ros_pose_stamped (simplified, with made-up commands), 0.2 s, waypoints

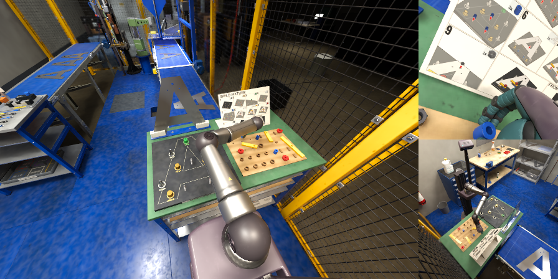R 641 -320 40, 0 0 -100, 96 -28 0, 14, tips 16 34 124, 24 62 125, 6 63 125, -9 41 57, -21 40 53. Base. Camera 20 129 758, 66 -20 -72, -29 -96 0
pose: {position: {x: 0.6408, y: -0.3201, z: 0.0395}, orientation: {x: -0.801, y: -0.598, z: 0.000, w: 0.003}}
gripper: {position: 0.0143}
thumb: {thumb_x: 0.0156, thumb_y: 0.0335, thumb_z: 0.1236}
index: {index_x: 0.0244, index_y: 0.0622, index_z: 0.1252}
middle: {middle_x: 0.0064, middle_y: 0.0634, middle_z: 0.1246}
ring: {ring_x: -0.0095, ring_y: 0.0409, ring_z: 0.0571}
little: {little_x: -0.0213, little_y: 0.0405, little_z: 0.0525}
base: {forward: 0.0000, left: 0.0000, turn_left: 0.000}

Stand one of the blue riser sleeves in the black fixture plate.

pose: {position: {x: 0.6342, y: -0.3076, z: 0.1295}, orientation: {x: -0.801, y: -0.598, z: 0.000, w: 0.003}}
gripper: {position: 0.0001}
thumb: {thumb_x: 0.0181, thumb_y: 0.0592, thumb_z: 0.1124}
index: {index_x: 0.0211, index_y: 0.0477, index_z: 0.1200}
middle: {middle_x: 0.0058, middle_y: 0.0496, middle_z: 0.1186}
ring: {ring_x: -0.0101, ring_y: 0.0435, ring_z: 0.0555}
little: {little_x: -0.0213, little_y: 0.0414, little_z: 0.0507}
base: {forward: 0.0005, left: -0.0005, turn_left: 0.000}
